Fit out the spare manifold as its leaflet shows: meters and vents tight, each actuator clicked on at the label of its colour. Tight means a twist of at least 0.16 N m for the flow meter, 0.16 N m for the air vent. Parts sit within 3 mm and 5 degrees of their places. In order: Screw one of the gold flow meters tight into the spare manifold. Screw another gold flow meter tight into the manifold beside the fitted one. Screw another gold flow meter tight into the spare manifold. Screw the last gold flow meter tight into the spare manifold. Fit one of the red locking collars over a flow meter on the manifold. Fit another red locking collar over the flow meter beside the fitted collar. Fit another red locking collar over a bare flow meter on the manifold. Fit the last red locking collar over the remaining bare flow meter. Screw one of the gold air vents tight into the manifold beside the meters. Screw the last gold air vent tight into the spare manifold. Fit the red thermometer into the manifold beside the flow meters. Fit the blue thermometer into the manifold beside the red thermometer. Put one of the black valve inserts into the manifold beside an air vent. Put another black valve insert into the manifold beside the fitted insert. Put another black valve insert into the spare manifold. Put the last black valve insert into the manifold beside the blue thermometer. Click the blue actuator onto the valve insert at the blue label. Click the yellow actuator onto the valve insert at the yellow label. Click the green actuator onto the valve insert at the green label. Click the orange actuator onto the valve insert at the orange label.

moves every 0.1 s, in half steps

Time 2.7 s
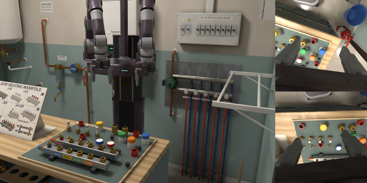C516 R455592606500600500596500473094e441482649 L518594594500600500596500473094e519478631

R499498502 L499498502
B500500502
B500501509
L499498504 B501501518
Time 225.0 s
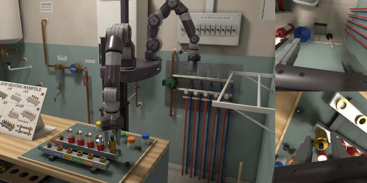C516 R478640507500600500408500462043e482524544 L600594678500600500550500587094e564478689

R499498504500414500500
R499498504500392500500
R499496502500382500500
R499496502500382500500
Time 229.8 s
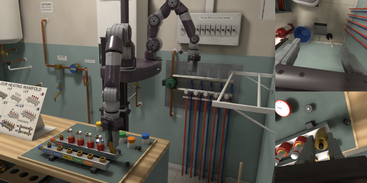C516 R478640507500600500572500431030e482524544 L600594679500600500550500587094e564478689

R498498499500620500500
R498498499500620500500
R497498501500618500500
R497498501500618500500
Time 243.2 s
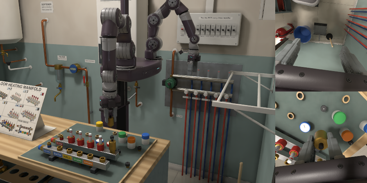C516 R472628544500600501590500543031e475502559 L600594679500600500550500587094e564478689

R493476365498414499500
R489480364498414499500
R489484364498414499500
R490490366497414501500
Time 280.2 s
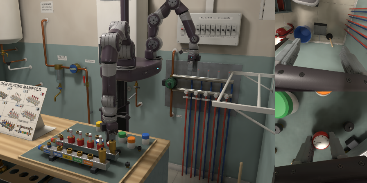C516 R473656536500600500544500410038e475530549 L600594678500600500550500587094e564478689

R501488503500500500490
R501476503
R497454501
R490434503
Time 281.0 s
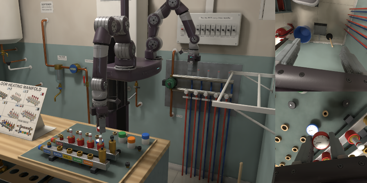C516 R459634536500600499544499410038e468512557 L600594679500600500550500587094e564478689

R379452504
R375464505
R372476506
R370484505
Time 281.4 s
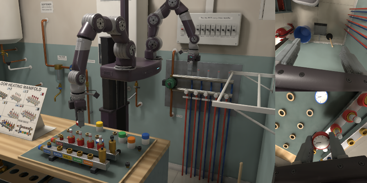C516 R433628537501600500544499410038e453509563 L600594679500600500550500587094e564478689

R376496505
R390508504
R420524502
R451536501
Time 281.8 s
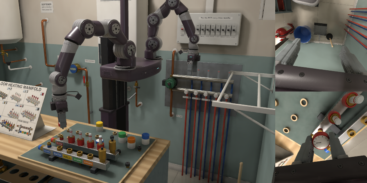C516 R413631537501600500544500410038e441515566 L600594679500600500550500587094e564478689

R478536502
R495530502
R502520501
R503512499
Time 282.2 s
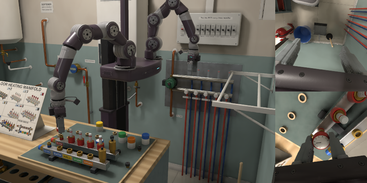C516 R412637537500600500544500410038e439521565 L600594679500600500550500587094e564478689

hold
hold
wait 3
R502500501
hold
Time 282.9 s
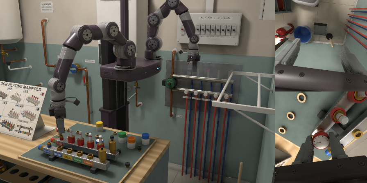C516 R412637537500600500544500410038e439522565 L600594679500600500550500587094e564478689

hold
hold
R502500501
R502504501
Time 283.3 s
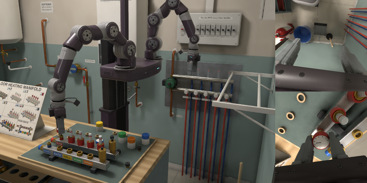C516 R412638537500600500544500410038e439522565 L600594679500600500550500587094e564478689

R501508503
R501508503
R501506503
R502502501
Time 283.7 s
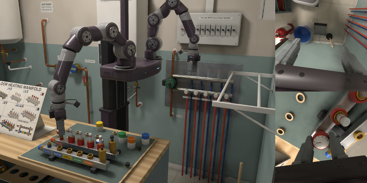C516 R412640537500600500544500410038e438524564 L600594679500600500550500587094e564478689

hold
hold
R501502503
R501508503
R501512503
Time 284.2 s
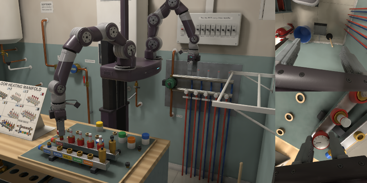C516 R412641537500600500544500410038e438525564 L600594679500600500550500587094e564478689

R500512500
R502510501
R501506503
hold
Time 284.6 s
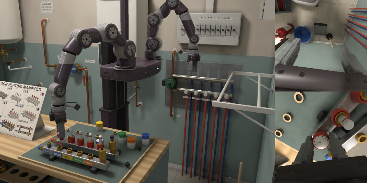C516 R412643537500600500544500410038e438527564 L600594679500600500550500587094e564478689

hold
R502498501
hold
R502498501500500500515
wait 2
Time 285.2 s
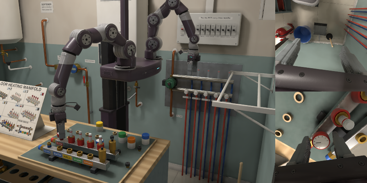C516 R412644537500600500544500410053e438527564 L600594679500600500550500587094e564478689

hold
R501496503
R501486503
R501474503
R502454501
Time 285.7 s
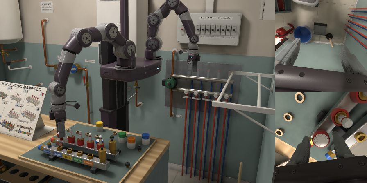C516 R412641537500600500544500410053e438525564 L600594679500600500550500587094e564478689

R506436500500498500500
R522434504500494500500
R542444507500490500504
R571462509501482498500
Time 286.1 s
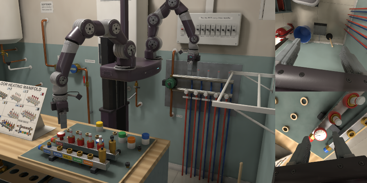C516 R416629538499600499547500412053e443514566 L600594679500600500550500587094e564478689

R598482511501474498503
R616508515503470499500
R623528518502468501500
R621548519500470500500
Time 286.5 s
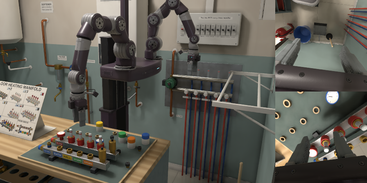C516 R438629540499600500564501423056e454508564 L600594679500600500550500587094e564478689

R610562520501472498500
R585570517501478498500
R558568511499484497500
R532554506499490497500
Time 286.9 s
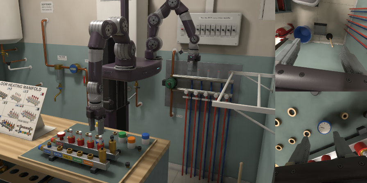C516 R456643543499600500575501434056e462518557 L600594679500600500550500587094e564478689

R517536506
R507520503
R504512501
hold
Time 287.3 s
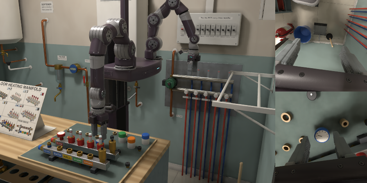C516 R458649543500600500577500436056e463523555 L600594679500600500550500587094e564478689

hold
hold
R500508500
R501518498
